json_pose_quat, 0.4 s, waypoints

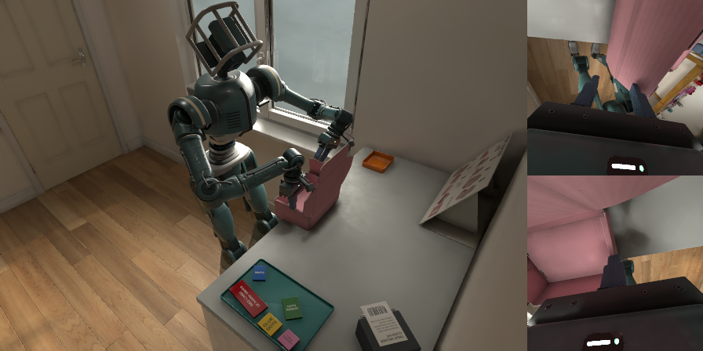R 440 -98 93, 1 0 -100, 4 -100 0, 0. L 377 176 128, -22 -49 -85, 2 -87 49, 55. Base. Camera 989 -871 920, -54 61 -59, 77 64 -4
{"right": {"position": [0.440, -0.098, 0.093], "rotation": [0.002, 1.000, 0.020, 0.003], "gripper": 0.000}, "left": {"position": [0.377, 0.176, 0.128], "rotation": [0.254, 0.961, -0.017, -0.108], "gripper": 0.055}, "base": [0.000, 0.000, 0.000]}

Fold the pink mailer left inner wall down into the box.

{"right": {"position": [0.440, -0.100, 0.079], "rotation": [0.005, 1.000, 0.022, 0.000]}, "left": {"position": [0.381, 0.132, 0.109], "rotation": [0.228, 0.960, -0.025, -0.160], "gripper": 0.066}}
